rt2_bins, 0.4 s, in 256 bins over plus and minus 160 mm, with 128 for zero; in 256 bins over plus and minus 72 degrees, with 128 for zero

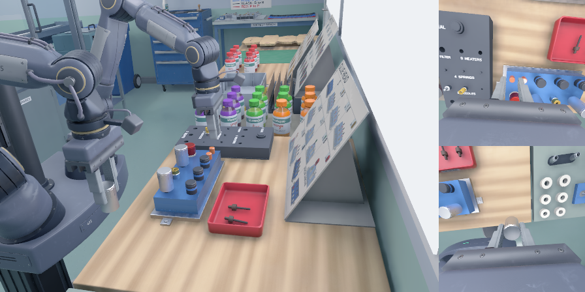R 361 -231 122, 0 0 -100, -3 -100 0, 33. L 474 150 77, 7 -1 -100, 0 -100 1, 26. Base. Camera 720 -724 475, -23 87 -44, 97 23 -7

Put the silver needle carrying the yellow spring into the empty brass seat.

0 128 128 128 128 128 128 255 98 195 127 128 133 129 189 128 128 128
